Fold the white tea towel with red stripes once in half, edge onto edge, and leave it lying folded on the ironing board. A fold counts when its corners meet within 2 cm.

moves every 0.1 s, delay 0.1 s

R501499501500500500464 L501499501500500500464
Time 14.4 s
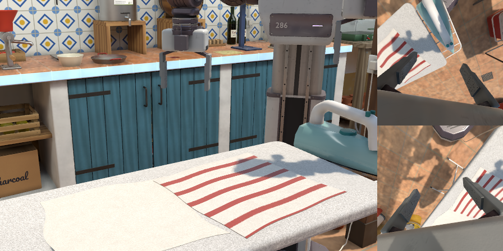C518 R498559517500600500596500472104e463469562 L596537480500600500596500472104e653457492

R505498499500498500500 L498500497500504500500
R511496495500495500500e510489489 L494501490500512500500e488493501
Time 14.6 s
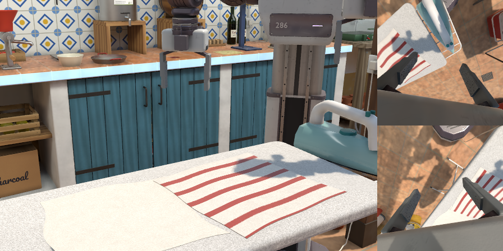C518 R498559517500600500596500472099e463469562 L596537480500600500596500472098e653457492

R517495490500492500500e516485483 L489503482500520500500e481487503
R522495486499490501500 L485504475499526500500e474483505
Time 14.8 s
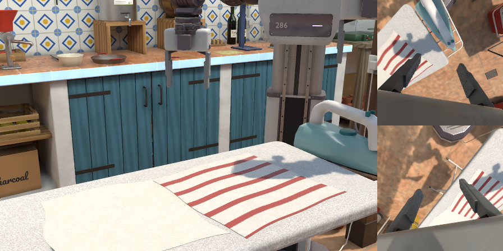C518 R500558516500600500597500476082e464467560 L594538478500600500593500463081e652457492

R526497484499488501500 L483508472499530500500e469487504
R528499483500487500500 L482512470499532501500e467495501
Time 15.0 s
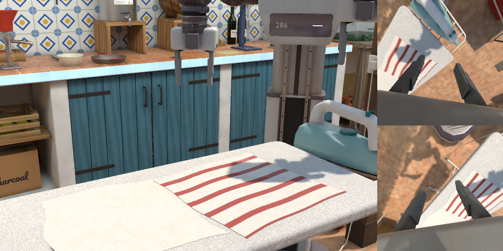C518 R503558514500600500598500481069e467464556 L591539474500600500587500450068e647453493

R529502482500486500500 L482516470499534501500e469506496
R529504483500486500500 L483519471499534500500e469515492
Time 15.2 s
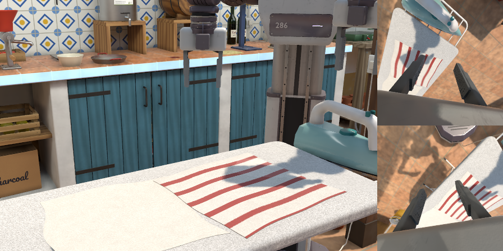C518 R510558509499600500600501493068e471464551 L587542466500600500570500429068e641451494

R529507483499486501500 L483523473498535500500
R529510483499486500500 L484526476498535500500
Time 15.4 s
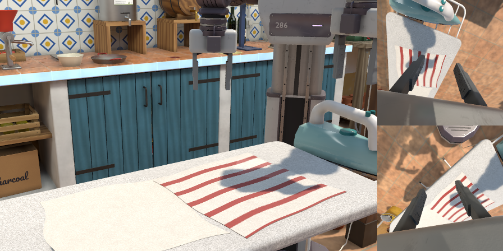C518 R515559505499600500600501502068e476463546 L583546461500600500551500414068e635453493

R528513484499486500500 L486529478498535500500
R526516485500486500500 L487530479499535500500e472527493
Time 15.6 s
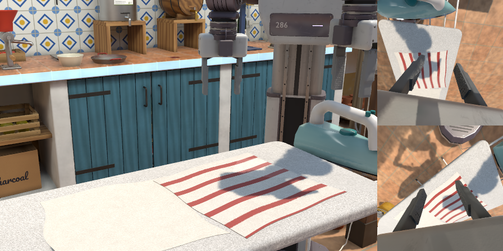C518 R519561502499600499600501510068e480464541 L580550457500600499535499406068e629457491

R524519486500486501500 L488533482499535500500e475533492
R522521486499486501500 L489535484499534500500e478537492
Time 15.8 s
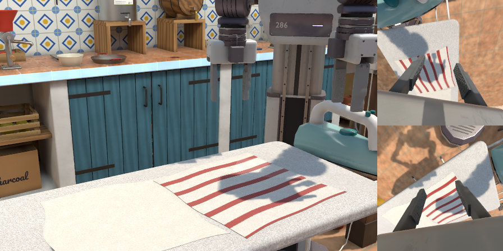C518 R526565498499600499598501522068e485466536 L577557451500600498506498400068e624461490

R520524488499486500500 L492537487499534499500e480538493
R518526490500486500500 L493537489499535499500e481538495
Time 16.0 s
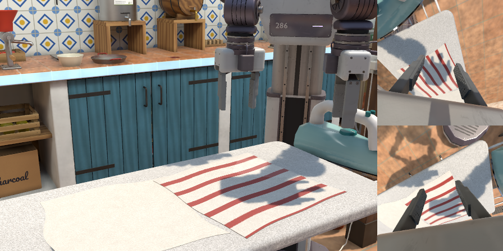C518 R530569495498600499595502531068e489469531 L575564448499600498482498402068e620468489

R515528493500486500500 L494538492499535499500e484538496
R512530494500486500500 L496539494499535500500e484538498
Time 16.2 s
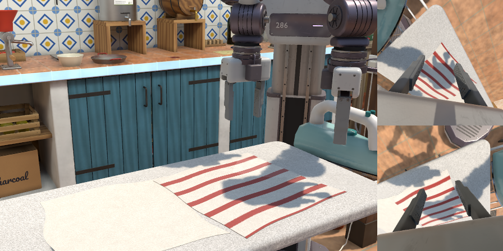C518 R533575493498600499591502540068e493472528 L573572446500600498459498409068e616475488

R508528496500487500500 L498534496499531500500e486532500
R506526498500489500500e507522492 L499530499499527499500e488529500
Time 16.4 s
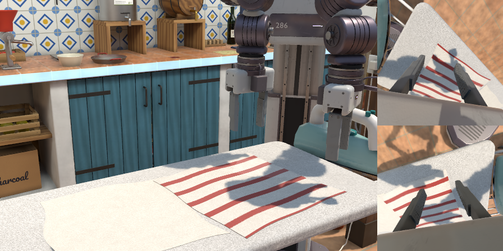C518 R535581492498600499587502549068e495476525 L572580444499600498439498421068e614482487

R503519499499491500500 L500523500499521500500e490524501
R501514501499494500500 L500517502500515500500e493521501
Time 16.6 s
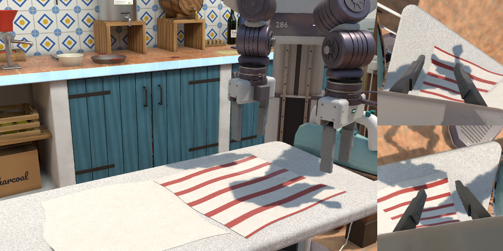C518 R536585491498600499584502554068e497480523 L572584444500600498429498430068e612487487

R501507501 L500508501500509500500e493513501
R501504502500499500500 Le494510501
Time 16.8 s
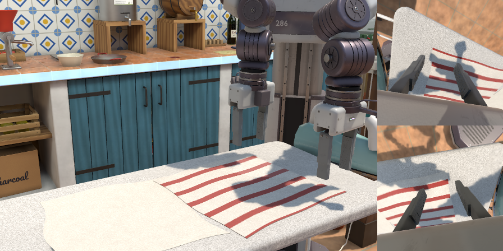C518 R536589491499600499581502558068e497482522 L572589444499600498420498440068e611490487

L500498501499501500500
hold
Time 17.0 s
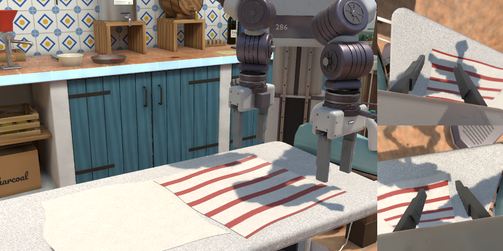C518 R536589491499600499581502559068e497483523 L572589443500600498419498441068e611492487

L502500503
hold
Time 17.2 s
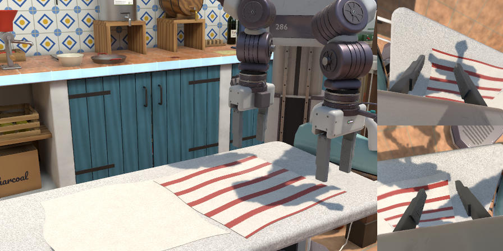C518 R536589491499600499581502559068e497483523 L572589444500600497419498441068e611492487

hold
hold
hold
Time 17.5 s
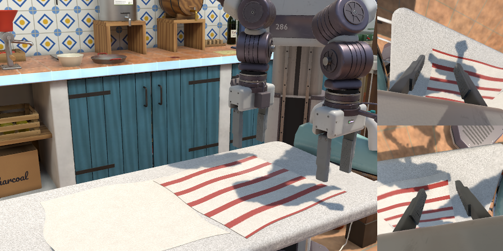C518 R536589491499600499581502559068e497483523 L572589444500600497419498441068e612492487

R501499502 L501498503
R501499503 L502498504
hold
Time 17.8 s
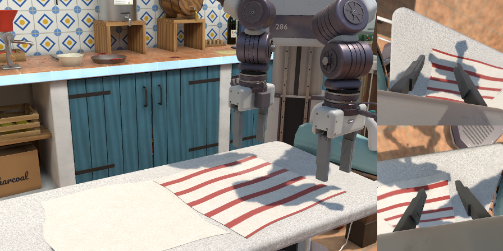C518 R536589491499600499581502559068e497483523 L572589444500600497419498441068e612492487

L502499502
hold
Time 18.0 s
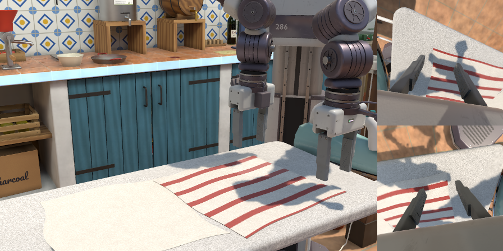C518 R536589491499600499581502559068e497483523 L572589444500600497419498441068e612491487

hold
R499510502 L499511503501500501500
R498520503500499500500 L497521503
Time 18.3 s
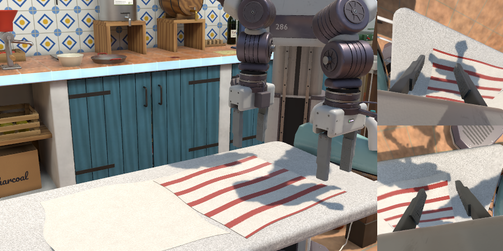C518 R536589491499600499581502559068e497483523 L572589444500600497419498441068e612491487

R498523503 L497524503501499501500
R499518501 L498518502
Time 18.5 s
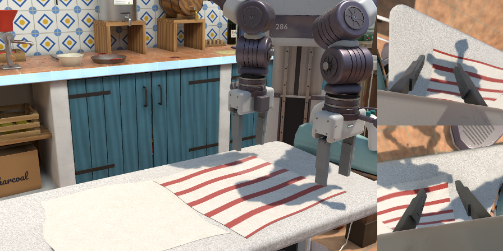C518 R536593492499600499581502559068e497486522 L572593444499600498419498441068e611495487

R500511501 L501512502
R501507502 L502507502
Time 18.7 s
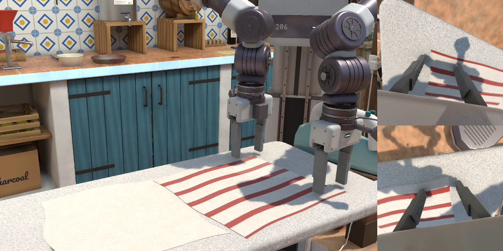C518 R536597492499600499580502559068e497489522 L571597444498600499420498440068e610498488

R501503501
hold
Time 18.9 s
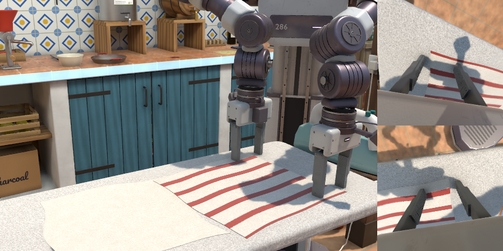C518 R536598492499600499580502559068e497490522 L571598444498600499420498440068e610499488

L502503502
hold
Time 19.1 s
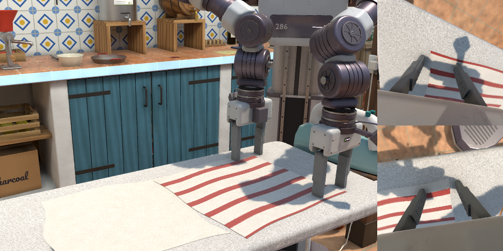C518 R536598492499600498580502559068e497490522 L571598444498600499420498440068e609499488

hold
R501502501
R501503501500500500489 L502503502500500500490
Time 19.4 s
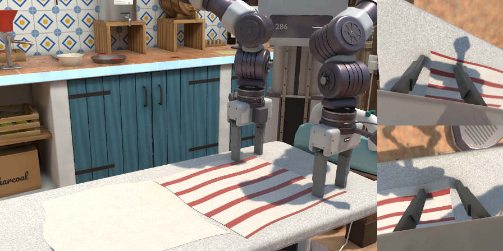C518 R536598492498600499580502559068e498490522 L571598444498600499420498440068e609499488

L502504502
R501504501500500500479 L501505502500500500479
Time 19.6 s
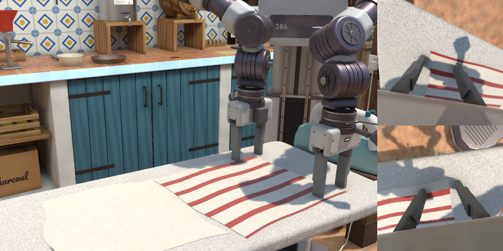C518 R536598492498600499580502559064e498490522 L571598444498600499420498440064e609499488

R501504501 L501505502
R501503502500500501490 L502504503500500500490
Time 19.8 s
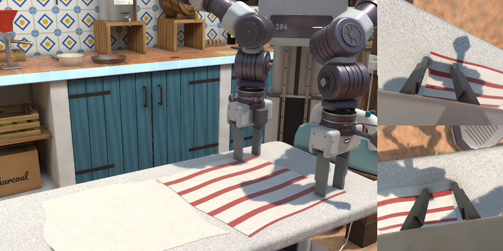C518 R535599492498600498580502559047e498491522 L570599444498600498420497440047e609500488

R502503503500500501490 L503504504500500500490
R502504503500500500490 L504504504500500501490
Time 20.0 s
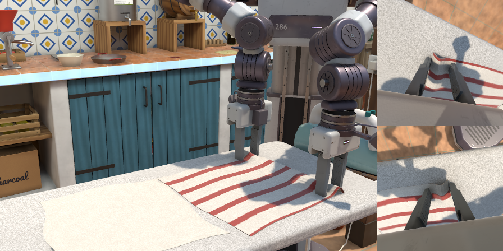C518 R535599492497600498580503559040e498491521 L570599444498600498420497440040e609500488

R501504502500500500490 L503504503500500500490
R501504502500500500490 L503505503500500500490
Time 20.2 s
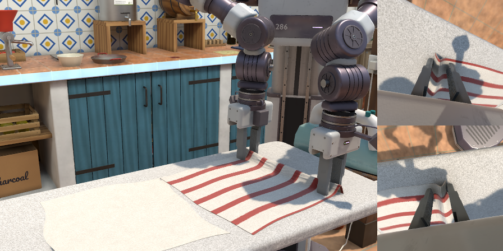C518 R536600492497600498580504559032e498492521 L570600444497600498420496441032e610500488

R501505502500500500490 L502505502500500500490
R502505502501500500490 L503505503501500500490
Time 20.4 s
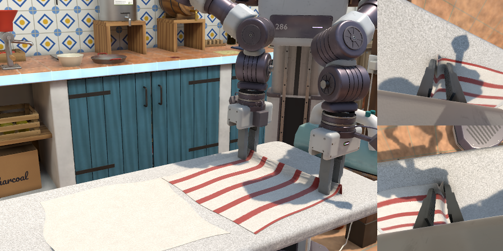C518 R535600492497600497580504559021e498492521 L570600444496600497420495441021e610500487

R502504503501500500491 L504504503501500499491
R503502503501500499494 L504502503501500499494
